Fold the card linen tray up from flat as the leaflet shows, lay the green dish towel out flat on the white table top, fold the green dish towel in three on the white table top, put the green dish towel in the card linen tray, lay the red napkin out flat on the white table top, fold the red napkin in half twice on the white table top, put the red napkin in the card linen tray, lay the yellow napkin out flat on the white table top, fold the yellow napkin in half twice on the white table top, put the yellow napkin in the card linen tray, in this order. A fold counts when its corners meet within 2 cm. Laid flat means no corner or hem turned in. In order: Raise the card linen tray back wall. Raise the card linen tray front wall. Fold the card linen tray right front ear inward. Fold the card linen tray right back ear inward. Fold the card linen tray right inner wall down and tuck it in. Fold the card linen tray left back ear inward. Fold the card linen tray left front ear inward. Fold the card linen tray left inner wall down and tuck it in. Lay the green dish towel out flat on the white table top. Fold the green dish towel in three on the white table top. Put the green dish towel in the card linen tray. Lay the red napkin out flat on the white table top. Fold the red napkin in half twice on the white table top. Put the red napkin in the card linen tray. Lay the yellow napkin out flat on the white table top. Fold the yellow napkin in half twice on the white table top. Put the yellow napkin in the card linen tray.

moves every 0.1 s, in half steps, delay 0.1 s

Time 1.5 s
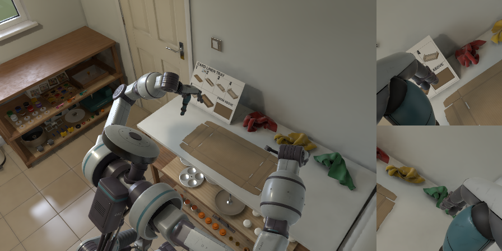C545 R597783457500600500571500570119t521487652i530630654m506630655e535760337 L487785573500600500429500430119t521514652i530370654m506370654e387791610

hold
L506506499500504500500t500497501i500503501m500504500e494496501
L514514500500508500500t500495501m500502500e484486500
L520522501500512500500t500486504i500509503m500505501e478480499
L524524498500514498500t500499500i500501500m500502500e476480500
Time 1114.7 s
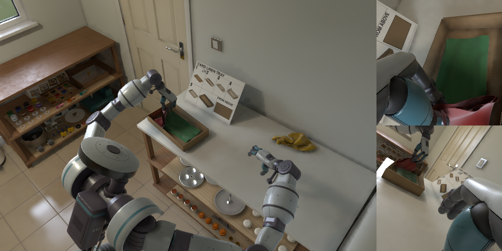C545 R572839510480590539459456580100t521498653i530618654m506618654e546819373 L443844636475597503404475511001t522457654i530436655m505434655e342824589

L510510498
hold
hold
hold
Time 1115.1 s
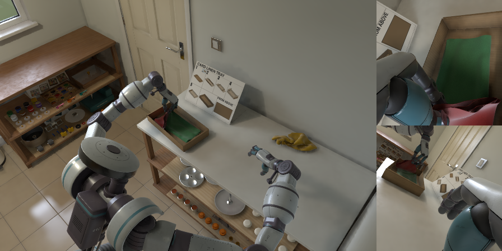C545 R572839510480590539459456580100t521498653i530618654m506618654e546819373 L445846635476597503404476510001t522457654i530436655m505434655e343825589

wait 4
L500502502
L504506501
L507508503
L509510503
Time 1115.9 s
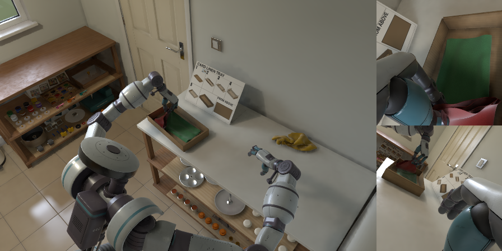C545 R572839510480590539459456580100t521498653i530618654m506618654e546819373 L446847636476597503404476510001t522457654i530436655m505434655e343825589

L509510503500500498500
L508510501
L508508501
L508508501
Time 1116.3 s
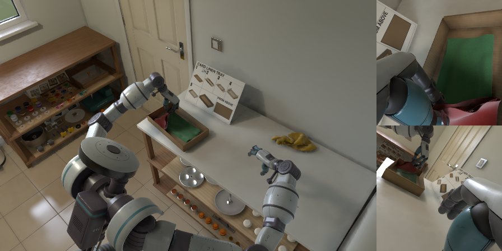C545 R572839510480590539459456580100t521498653i530618654m506618654e546819373 L447848636477597503403477511001t522457654i530436655m505434655e344826589

L508510501
L508510501
L508510501500500498500
L508508501
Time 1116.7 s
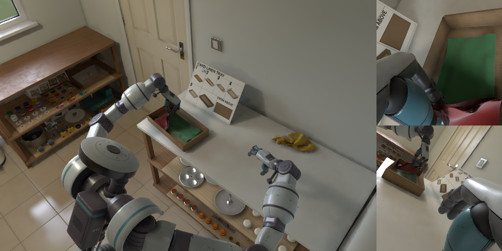C545 R572839510480590539459456580100t521498653i530618654m506618654e546819373 L449850636477597503403477511001t522457654i530436655m505434655e345827589

L508508501
L508510499
L508510499
L508508501
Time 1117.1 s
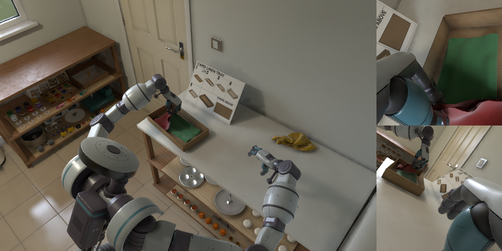C545 R572839510480590539459456580100t521498653i530618654m506618654e546819373 L451852636478597503403477511001t522457654i530436655m505434655e346828588

L508508501e504496501
L508508499
L506508499
L506510499
